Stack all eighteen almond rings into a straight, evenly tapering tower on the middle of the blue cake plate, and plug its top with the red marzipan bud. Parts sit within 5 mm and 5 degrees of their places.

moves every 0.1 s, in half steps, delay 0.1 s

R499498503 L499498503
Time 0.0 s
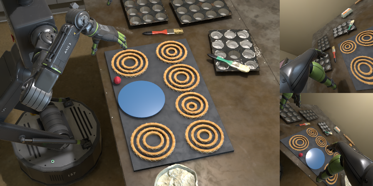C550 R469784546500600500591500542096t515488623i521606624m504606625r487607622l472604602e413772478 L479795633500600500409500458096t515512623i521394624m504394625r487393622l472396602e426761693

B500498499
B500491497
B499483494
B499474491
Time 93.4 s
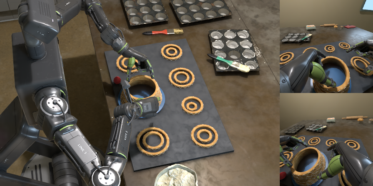C550 R507835518490574566599499516062t515494624i515599625m506544574r490540566l479539560e470798407 L502836551512579439401503485062t515507624i515403625m506456574r490460566l479461560e438804645

R504504400496526501500t500505501i500496501m500500498r500500498l500500499 L536494392527524500500t500496501i500504501m500500499r500500499l500500498e612472403
R505514402494526501500m500500497r500500497l500500498 L535508391525524500500m500500497r500500497l500500498e597474398
R505526404494524501500m500500497 L536522395525524498500i500503500r500500497l501500497e582480392
R505540411494524499500t500501500m500500497r500500497l501500498 L533538405525524498500m500500497r500500497
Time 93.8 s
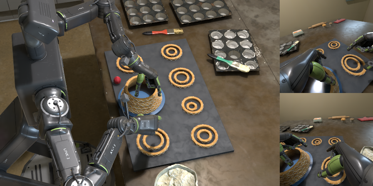C550 R509836495502577564600500496053t515500626i515593627m506544572r490540563l479539558e451792397 L510836528501589455400503504054t515501626i515408627m506456572r490460564l479461558e462799625

R505550419494524499500m500500497r500501498l500501498 L528550416525522500500m500500497r500500497l501499498
R500560440494520501500m500500497r500501498 L522560435521520499500m500500497l500499498
R495566462496516501500m500501498l500501498 L515564456517516498500m500500497r500499498
R496558483498510500500r500501499 L507556479509508498500l500499499e509518463
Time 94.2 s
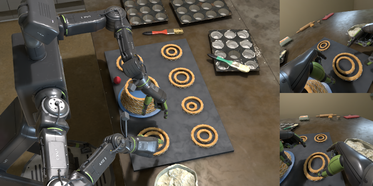C550 R510847478513580559598499480052t515501626i515592627m506544568r490541560l478540555e440788393 L516847510495596472402501522053t515500626i515410627m506456568r490460560l479460555e473799604

R497542495 L502542492502502499500r500499499
R498522500 L500524502
hold
L498498501
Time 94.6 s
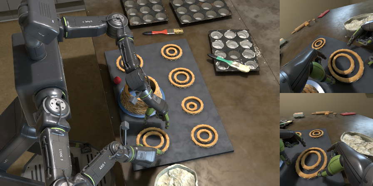C550 R510857475515580558597499476052t515501626i515592627m506544567r490542559l479541554e442789394 L517857507495597477403501525052t515500626i515410626m506456566r490458559l479459554e474803599

hold
Rr499500499
hold
R500496502 L499498504
R499496504
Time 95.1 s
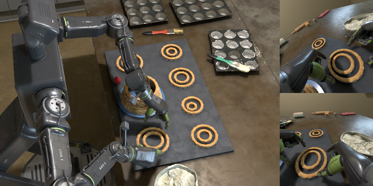C550 R510857475516580558597499476052t515501626i515592627m506544567r490542559l479541553e442789394 L517857507495597477403501525052t515500626i515410626m506456566r490458559l479459554e474803599

hold
L498496501
hold
hold
R498514500 L500512502
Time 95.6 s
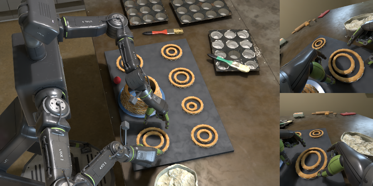C550 R510857475516580558597499476052t515501626i515592627m506545567r490542559l478541553e442789394 L517857507495597477403501525052t515500626i515410626m506456566r490458559l479459554e474803599

R498528500 L500526502
R498530500 L500530502
R498522501 L500522500
R498514501 L498512500
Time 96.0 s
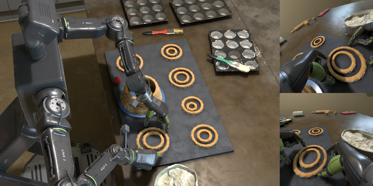C550 R510863475515580558597499476052t515501626i515592627m506545567r490542559l478541553e444791394 L518863507495597477403501525052t515500626i515410626m506456566r490458559l479459554e474806598

R500508502 L496506499
R500504510 L496502493
R501502521498502500500 L494504484
R503502521 L494504484i500501500
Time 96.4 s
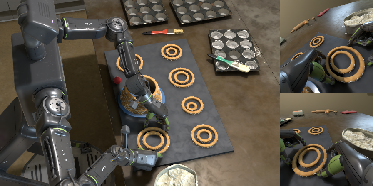C550 R510863476515580558597499476054t517500626i515592627m506545567r490542559l478541553e445792395 L518863506495597477403501525053t514501626i515409626m506456566r490458559l479459554e474807598

R503502515500500498500 L495504488
R502502509509500496500 L494502490494502501500
R499502506516500494500t502504501 L493500494487502503500t504497501
R499500506520500493500 L493498496483500502500t505497501
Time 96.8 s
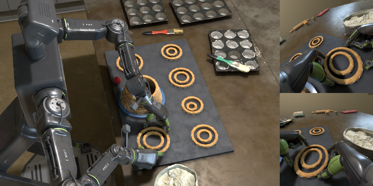C550 R511863477516577561597500475057t514496625i514593627m506545567r490542559l478541553e447793395 L518863505494597475403501525057t511503625i513407626m506456566r490458559l479459554e474808596

R496496507520500493500i501499500 L493492496483500502500
R496484507520500493500t503505501 L493480496485502503500e496498516
R496470507520500495500t504505501 L493466496485502503500
R498460508514500495500 L493456496489502503500
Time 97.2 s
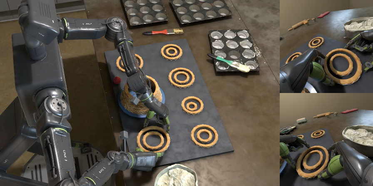C550 R511861477519567572597499475058t513497625i514595626m506545567r490542559l478541553e444792394 L518861505492593465403501525056t511503625i513407626m506456566r490458559l479459554e473809600

R500458508 L493456494
R500470508502500499500 L494470492
hold
Rt506505501i501497501
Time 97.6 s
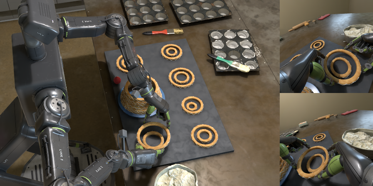C550 R511855477520564574597499475058t513497625i514595626m506545567r490542559l478541553e441789394 L518854505491592463403501525057t511503625i513406626m506456566r490458559l479459554e473806602

hold
R500490510 L493494494
R499476512 L492478498
R500458518 L491460504498500500500
R499442537500492500500 L484446523498492500500
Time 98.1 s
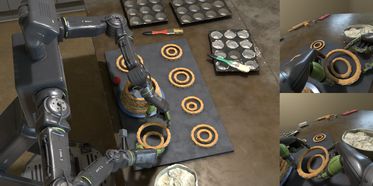C550 R511854478520564574597499475058t513497625i513595626m506545567r490542559l478541553e440788393 L518853505491592462403501525057t511503625i513406626m506456566r490458559l479459554e473805602

R499434557500484500500 L475440543498484500500e491466539
R496438577500478498500 L468442564498480500500e483464552
R494448591502474499500 L465450578498478501500
R495456598502474500500 L461460583498478501500
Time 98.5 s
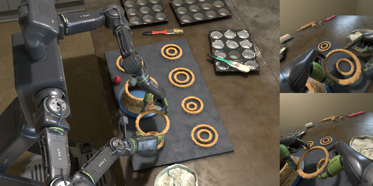C550 R511841489511564576599499487058t513496625i513595626m506545567r490542559l478541553e445790395 L514841517497592462401502512057t511503625i513406626m506456566r490458559l479459554e469798615

R495460599502474500500e578534527 L460464587500478502500
R492468603502474499500e586532537 L460472589500478500500t506498501
R493476607500474498500e594530545 L460480589500476500500
R492488609500476500500 L461490592500476502500
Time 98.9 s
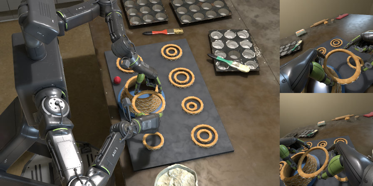C550 R510835507498564577600499504059t513496625i513595626m506545567r490542559l478541553e457795399 L508835534503592461400501496058t512503625i513405625m506456566r490458559l479459554e461795627

R491498607500476500500 L464498590498478501500
R488508592500480500500 L468510574498484500500e440506551
R484516574502486500500 L474518557500488500500e452504538
R486522548 L483522535
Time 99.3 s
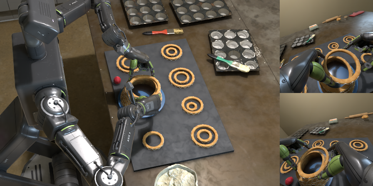C550 R508835527485564575598499520059t513495624i513595626m506545567r490542559l478541553e475802411 L502835554509592462402501479058t512504625i513405625m506456566r490458559l479459554e448796640

R490524526 L488522514
R493514513 L494514501
hold
hold
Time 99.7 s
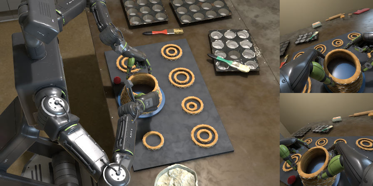C550 R506840533483564575597499523059t513496624i513595626m506545567r490542559l478541553e479807416 L500839560510592463403501476058t512504625i513405625m506456566r490458559l479459554e443797644

R494496507 Lt504497501
L496498493
R494498507 L495500495
R492502506 L493502494
R492504506 L495502495
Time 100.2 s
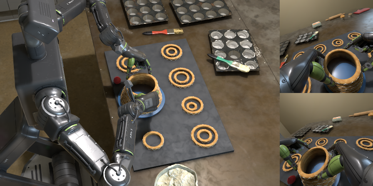C550 R506840533483564575597499523059t513496624i513595626m506545567r490542559l478541553e479807416 L499840560510592463403501476058t512504625i513405625m506456566r490458559l479459554e442798644

R493504504 L498504493
R495502505 L498502493
Rt504504501i500498500 L497498495t503498501i502504501
R497496497t501501500i500499500 L493496502t501499500i501501500
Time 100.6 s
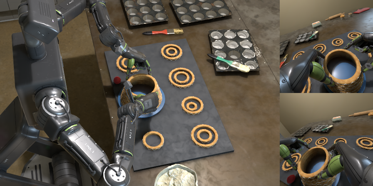C550 R506841533483564575597499523059t514496625i513595626m506545567r490542559l478541553e478808416 L499841560510592463403501476059t512504625i513405625m506456566r490458559l479459554e442798644

R498496489t500499500i500501500 L491496510t500501500i500499500
R501496486t499497500i500503500 L492496515t499503499i499496500
R499496487t499494499i500506499m500500501r500500501l500500501 L497494514t500505499i500492499m500500501r500500501l500500501
R500496492t500495499i501506499m500499504r500498503l500499502 L498494508t501504499i501493499m500500504r500500502l500501502
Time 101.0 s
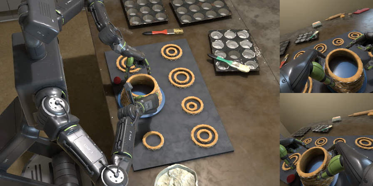C550 R506841531483564575597499523063t514493624i513598626m506545567r490542559l478541553e477807414 L498840562510592462403501477062t512506625i513402625m506456566r490458559l479459554e440798646

Rt501497499m500499505r500499505l500499504 Lt502503499i502496499m500500506r500500503l500502503
Ri502503499m500499505r500499505l501499504 Lt502502500m500500506r500500503l500501504
Rt501499500i501503499r500501503l501499504 Lt502502500i501499500l501501503
Rm500500502r500500502l500500502 Lm500500502r500500502
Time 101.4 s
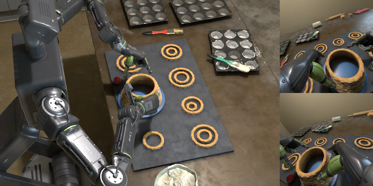C550 R506840530483564575597499523067t514490623i515600625m506543572r490540564l478539558e476806414 L498840563510592462403501477067t514510624i514399625m506456573r490459563l478461558e439798646

Rl500500501 Lr500500502l500500501
R496498499r500499501 Ll500500501
R496500499m500500501r500500501 Lr500501501
R496500499 Lr500501501
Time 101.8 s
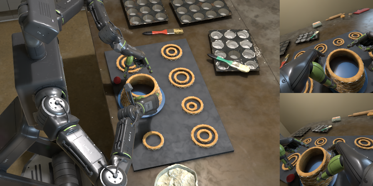C550 R506840530483564575597499523068t515489623i515601625m506543574r490540566l478539559e476806414 L498840563510592462403501477069t515510623i515396624m506456574r490459565l479461559e439798646

hold
L498498500
hold
R498496500
R500492498 L499494504
R503488495497498497500 L500488510
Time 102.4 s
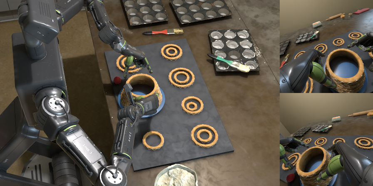C550 R506840530483564575597499523068t515489623i515601625m506543574r490540566l478539559e476806413 L498840563510592462403501477069t515510623i515396624m506456574r490460566l479461559e439798646

R509484490493498496500 L501484515502500500500
R512482484484498496500t500499500i500505499 L504484519508502502500t500502500i500498500
R513482479477498494500e511460505 L505486524512502503500
R518480478469498491500 L506486528514504503500
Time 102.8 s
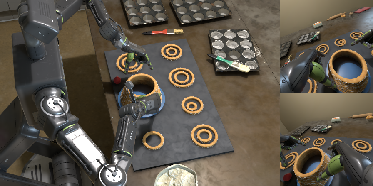C550 R508838527483570569597499525070t515488623i515603624m506543574r490540566l478539559e477802413 L499837567509594466403501478071t515512623i515396624m506456574r490460566l479461559e437796647

R520482478467496490500 L505486530516504502500
R519484480467496490500 L505486532516504502500
R519482480467496490500 L505486532516504504500
R519482482467496492500 L507486531514504503500e497478503
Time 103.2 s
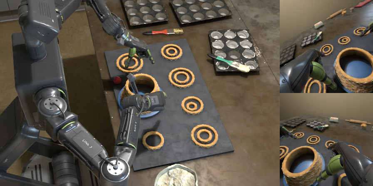C550 R513835522487585551596498527071t515488623i515606623m506543574r490540566l478539559e480795415 L501835574506597476402501481071t515512623i515396624m506456574r490460566l479461559e436792648

R519486480467496492500 L509486531516504504500
R521488480467496490500 L507488532516504504500
R519490480467496490500 L505488532516504504500
R519490480467498490500 L503490532516502502500
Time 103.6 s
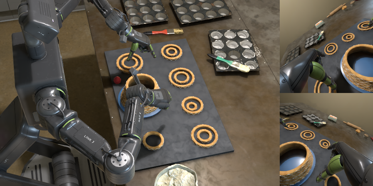C550 R519833516493597525595499531071t515488623i515606623m506543574r490540566l478539559e485788420 L503832582502599488401500484071t515512623i515396624m506456574r490460566l479461559e435787649

R519490480467498490500 L505490532514502501500
R520492478469496491500e515476522 L505492532514504503500
R515494479475496492500e509478514 L505494530512504503500
R512498482483498496500 L503498523508502502500
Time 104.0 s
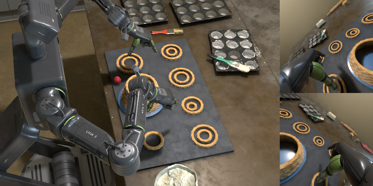C550 R523831511498600505594500533071t515488623i515606623m506543574r490540566l478539559e488784424 L504831588500600498401500486071t515512623i515396624m506456574r490460566l479461559e434786649

R508502485492500498500 L502502517
R502502490 L502502511
R499500494 L499500504
hold
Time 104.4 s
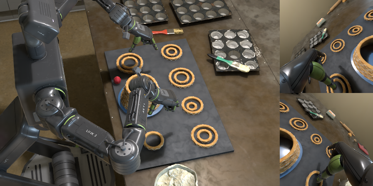C550 R524832508500600500594500533071t515488623i515606623m506543574r490540566l478539559e488783424 L504832592499600500401499487071t515512623i515396624m506456574r490460566l479461559e433786650

hold
hold
B496500500
B483500500
B468500500
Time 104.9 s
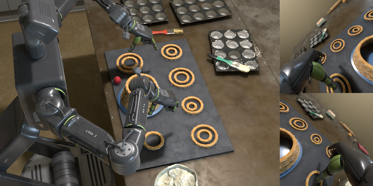C550 R524832508499600500594501533071t515488623i515606623m506543574r490540566l478539559e487783424 L504832592499600500401499487071t515512623i515396624m506456574r490460566l479461559e432786650

B460500500
B462500500
B474500500
hold
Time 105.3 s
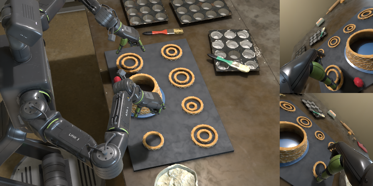C550 R508831504500600500594500533071t515488623i515606623m506543574r490540566l478539559e472783420 L488831588500600500401500487071t515512623i515396624m506456574r490460566l479461559e417786646

hold
hold
hold
hold
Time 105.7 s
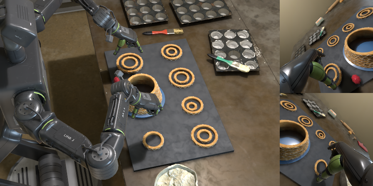C550 R508833504499600500594501533071t515488623i515606623m506543574r490540566l478539559e471783420 L488832588499600500401499487071t515512623i515396624m506456574r490460566l479461559e416786646

R488492497
hold
hold
hold
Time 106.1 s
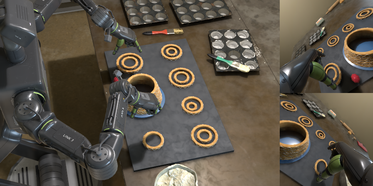C550 R507832504500600500594500533071t515488623i515606623m506543574r490540566l478539559e470783420 L487831588500600500401500487071t515512623i515396624m506456574r490460566l479461559e415786646

hold
hold
Lt500504499i501493498m500498508r500500503
Lt497512494i503487494m498483529r499498518l501501510
